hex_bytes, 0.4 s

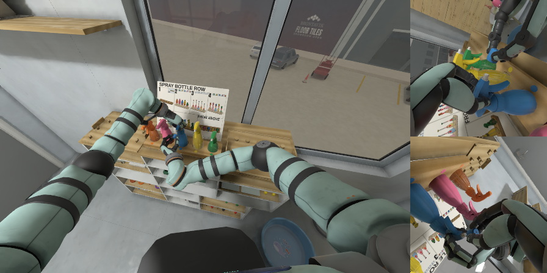R -135 454 411, 25 0 97, -97 7 25, 7, tips 12 29 104, 20 48 105, 5 50 106. L -124 463 488, 9 94 32, -97 0 26, 8, tips 13 -28 104, 17 -49 105, 4 -49 105. Base. Head -6 45. Camera 633, 0 73 68, 100 -1 0

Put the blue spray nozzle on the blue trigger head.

7EC86183B7D57DF7D4FFF8007D1813804811807803811807801805801800800800FFF800800800800800800800800800800800800800800
